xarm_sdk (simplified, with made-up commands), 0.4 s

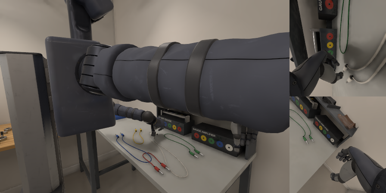R 504 -318 173, 0 0 -100, 94 34 0, 53, tips 15 12 124, 21 81 126, 4 81 125, -12 82 122, -27 84 109. L 534 226 36, 20 68 -71, -96 28 0, 12, tips 15 -27 124, 15 -66 125, 6 -44 75, -10 -40 66, -22 -39 60. Base. Camera -24 -542 432, 51 85 -15, 86 -52 -2
right.set_servo_cartesian([504.4, -317.5, 172.8, 179.9, 0.1, 109.7])
right.set_gripper_position(473)
right.move_thumb(15.2, 12.5, 124.2)
right.move_index(20.6, 80.9, 125.6)
right.move_middle(3.8, 80.8, 125.3)
right.move_ring(-12.4, 82.1, 121.6)
right.move_little(-27.1, 84.3, 109.4)
left.set_servo_cartesian([534.5, 226.4, 36.4, 179.9, 45.2, -106.1])
left.set_gripper_position(110)
left.move_thumb(15.1, -27.4, 124.2)
left.move_index(15.2, -65.9, 125.3)
left.move_middle(6.0, -43.6, 74.5)
left.move_ring(-9.7, -40.0, 66.1)
left.move_little(-21.5, -39.2, 59.9)
base.move(0.0, 0.0, 0.0)

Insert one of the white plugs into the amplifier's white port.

right.set_servo_cartesian([504.5, -317.6, 172.7, 179.9, 0.1, 109.7])
right.set_gripper_position(476)
right.move_thumb(15.3, 12.2, 124.2)
right.move_index(20.6, 81.1, 125.7)
right.move_middle(3.8, 80.9, 125.3)
right.move_ring(-12.5, 82.0, 121.7)
right.move_little(-27.0, 84.3, 109.4)
left.set_servo_cartesian([533.6, 225.0, 17.3, 179.9, 45.1, -106.1])
left.set_gripper_position(112)
left.move_thumb(15.3, -27.6, 124.3)
left.move_index(14.9, -66.5, 125.3)
left.move_middle(5.9, -43.5, 74.5)
left.move_ring(-9.7, -40.8, 65.7)
left.move_little(-20.5, -39.2, 59.5)
